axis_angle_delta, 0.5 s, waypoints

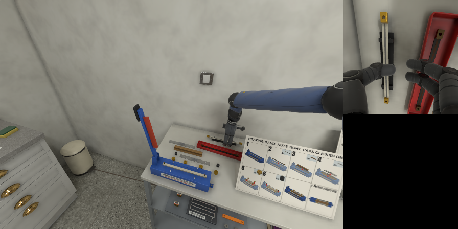R 972 -254 43, 9 -2 -100, -98 19 -9, 20, tips 0 -22 159, 15 20 160, -15 21 161. Camera 147 9 767, 83 14 -54, 16 -99 0

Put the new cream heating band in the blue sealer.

position: 3.1 -2.7 -0.9; rotation: -0.25 -0.42 0.87 1.6; gripper: 2.0; thumb: 0.0 -0.1 0.0; index: 0.0 0.0 0.0; middle: 0.0 0.0 0.0
